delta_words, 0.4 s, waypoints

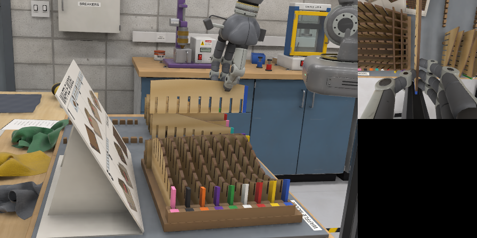R 138 194 1096, -17 98 7, -19 -10 98, 0, tips 0 -13 175, 30 10 178, 0 10 178, -30 10 178. Base. Camera 428, 1 27 96, 100 -5 0

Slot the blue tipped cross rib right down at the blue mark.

R right 9 down 14 near 111 ccw 1 open 1t500527485i500485493m500485493r500486494 B500500500
